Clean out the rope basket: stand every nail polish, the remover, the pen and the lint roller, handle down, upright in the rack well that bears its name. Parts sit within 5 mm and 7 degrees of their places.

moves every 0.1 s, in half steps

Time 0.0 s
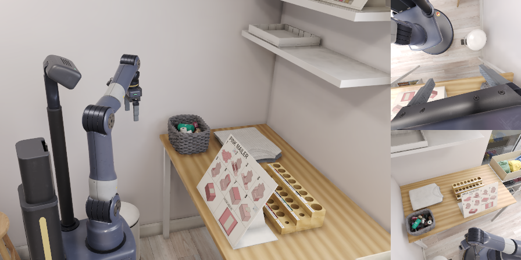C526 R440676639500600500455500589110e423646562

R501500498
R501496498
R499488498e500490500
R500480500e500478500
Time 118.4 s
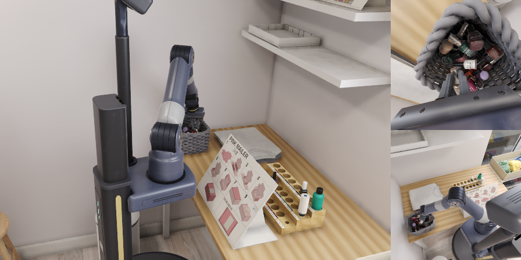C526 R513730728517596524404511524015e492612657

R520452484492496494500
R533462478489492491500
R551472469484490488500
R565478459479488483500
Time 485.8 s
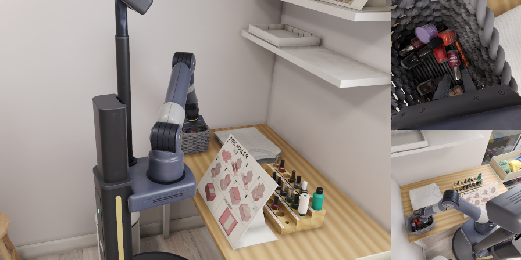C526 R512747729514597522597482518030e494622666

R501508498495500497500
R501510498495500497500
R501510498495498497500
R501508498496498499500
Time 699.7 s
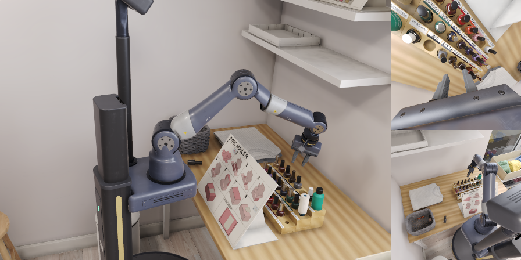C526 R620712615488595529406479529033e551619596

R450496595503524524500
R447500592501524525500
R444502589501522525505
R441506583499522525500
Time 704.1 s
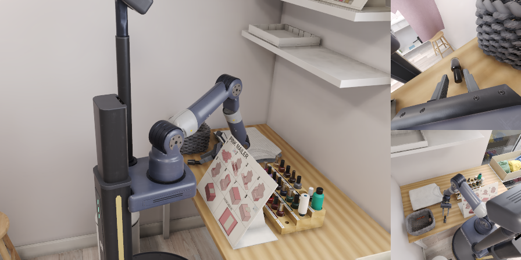C526 R519751678416554510512500599034e544642650

R494508500499500498500
R494508500
R494508500
R491508498
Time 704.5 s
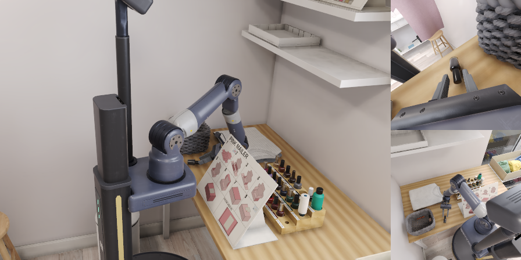C526 R518753678416554510512500599035e543643651

R491508498501500498503
R491508498
R492506500500500500495
R491506498
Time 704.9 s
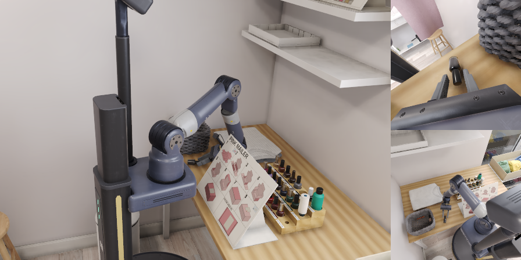C526 R516755678417555510512500599033e543644652

R493506498
R493506498
R496504499
R498502499
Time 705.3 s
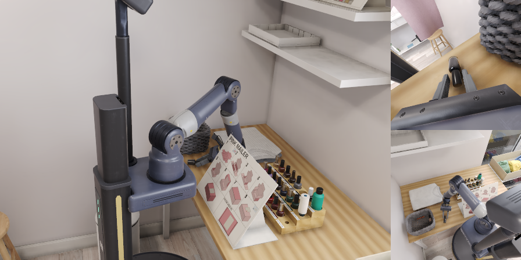C526 R515757678417555510512500599033e543645653

R498500499
hold
hold
R499498498500500500495
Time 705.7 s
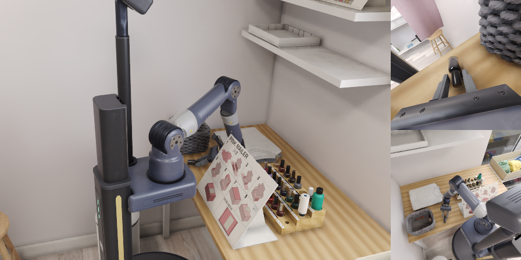C526 R514757678417555510512500599033e543645653

hold
R499498498500500500495
hold
R499498498500500500495
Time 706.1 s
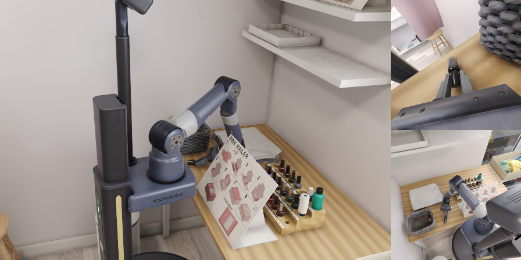C526 R514757678417555510512500599023e543645653

hold
R499500498502500499495
hold
hold
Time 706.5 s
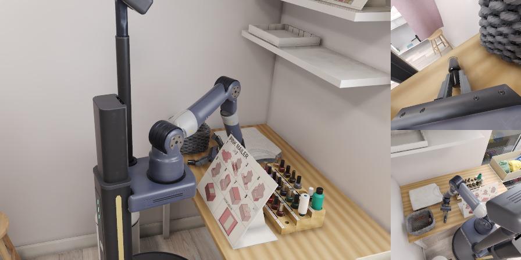C526 R514757678417554510512500599019e543645653

hold
R499496498
R499492498
R499486498
R499476498
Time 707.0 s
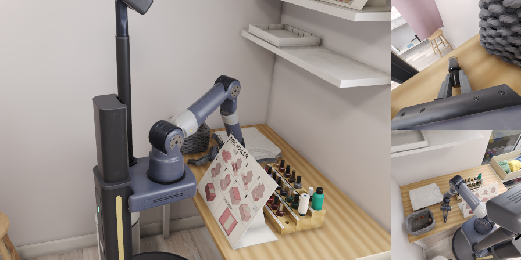C526 R515755678417555510512500599019e542644652

R499458498
R505446496499500498500
R533450493495500491500
R564462490491500482500
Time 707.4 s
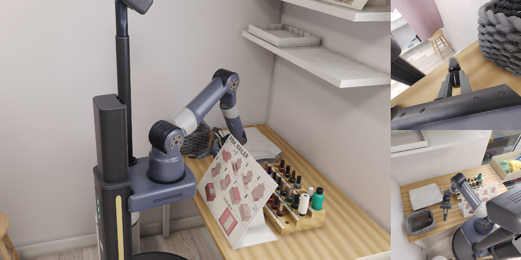C526 R518746678419558509512501599019e540635649

R588472487488500474500
R599478484485500471500
R603478481485502469500
R602476479487504468500
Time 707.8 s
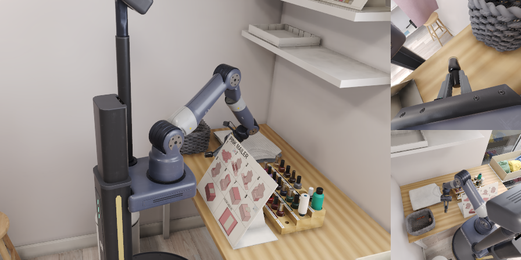C526 R539740675433574503514508599019e540628642

R602474477487506468500
R601470475487506468500
R599464474487508470500
R598460472487510470500
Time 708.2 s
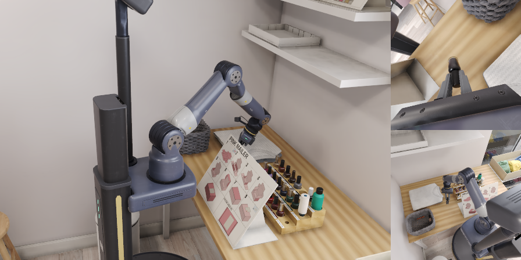C526 R561734670451587498521514597019e541623636

R595458469487510468500
R593456467487510468500
R592450465487512470500
R590448464489514470500
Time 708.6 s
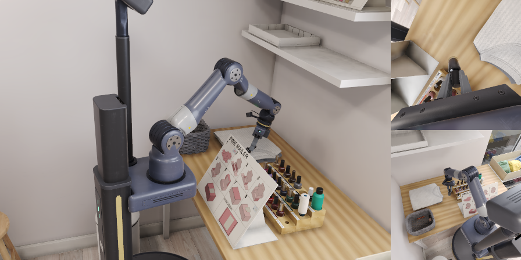C526 R582724663472596493533517593019e540618631

R585444461489514470500
R582440460489514470500
R578438459489514470500
R575436458491516469500
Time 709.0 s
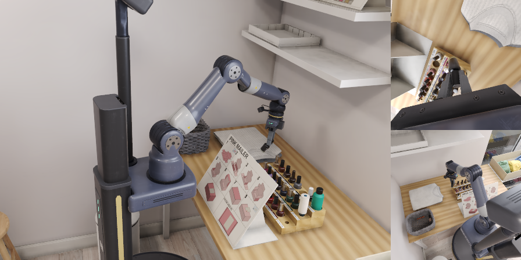C526 R601712655493599487547515587019e539614626

R569440451490518472500
R564446446490518474500
R556456440489520476500
R550468436490522478500
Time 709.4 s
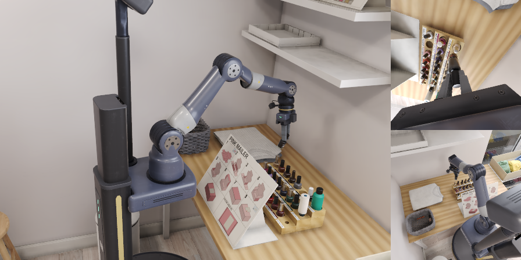C526 R615700643510597479561510578019e538612621

R546480429490526480500
R538490423489526482500
R532504416487528483500
R524516410487530485500
